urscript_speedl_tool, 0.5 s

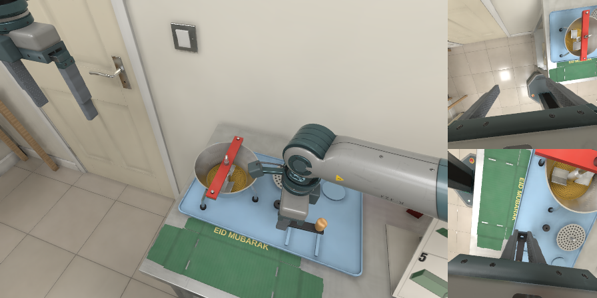R 134 552 267, -1 100 2, 27 -2 96, 23. L -348 311 414, 0 100 0, 94 0 -34, 128. Base. Camera 666, -1 74 67, 100 2 0

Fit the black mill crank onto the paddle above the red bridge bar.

speedl(in_tool([0.051, 0.040, -0.071, 0.02, 0.01, -1.35]), a=5) # right
rq_move(254) # right
speedl(in_tool([0.000, -0.001, 0.000, 0.00, 0.00, 0.00]), a=5) # left
rq_move(0) # left
set_base([0.000, 0.000, 0.000])
